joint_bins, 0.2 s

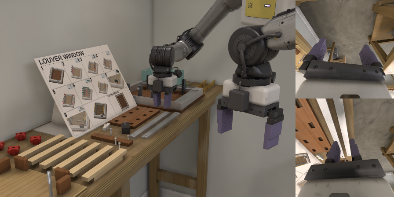R joints 28 40 -62 118 43 -94 8, 353 -166 88, 0 0 -100, -83 55 0, 30. L joints 36 92 -70 136 65 -66 86, 268 404 199, 0 0 -100, -58 82 0, 94. Torso joints 587. Base. Camera 527 1003 453, -10 -95 -28, -99 10 0

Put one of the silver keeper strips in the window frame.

123 125 124 116 121 139 124 80 128 128 128 128 128 128 127 255 128 128 128 128
